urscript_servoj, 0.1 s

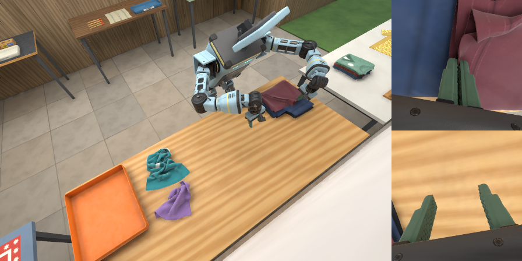R joints 122 43 -77 94 92 -93 52, 570 -213 952, 10 15 -98, 0 -99 -15, 55. L joints 125 38 -98 80 105 -97 -43, 543 253 862, -30 0 -96, -95 -10 30, 2. Torso joints 344. Base. Camera 985 -817 1874, -52 24 -82, 52 85 -8
servoj([2.1262, 0.7524, -1.3374, 1.6427, 1.6074, -1.6239, 0.9050]) # right
rq_move(126) # right
servoj([2.1815, 0.6627, -1.7161, 1.3917, 1.8390, -1.6991, -0.7461]) # left
rq_move(251) # left
set_torso([0.344])
set_base([0.000, 0.000, 0.0000])

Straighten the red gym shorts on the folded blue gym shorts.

servoj([2.1759, 0.6257, -1.7109, 1.3320, 1.8353, -1.7058, -0.7687]) # left
rq_move(255) # left
set_base([0.000, 0.000, -0.0001])
